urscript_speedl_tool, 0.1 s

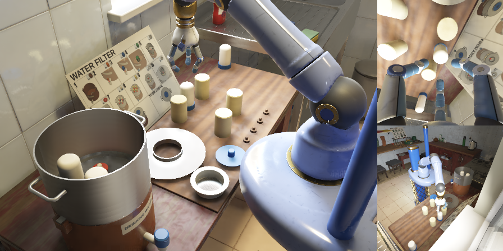R -14 620 1120, 1 100 -1, -79 1 62, 53, tips 0 -34 147, 30 17 147, -30 17 146. Base. Camera 805, -1 62 79, 100 1 0

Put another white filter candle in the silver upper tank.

speedl(in_tool([-0.002, -0.001, 0.111, 0.00, 0.00, 0.00]), a=5)
rq_move(160)
set_thumb([0.000, 0.000, 0.000])
set_index([0.000, 0.000, 0.000])
set_middle([0.000, 0.000, 0.000])
set_base([0.000, 0.000, 0.00])
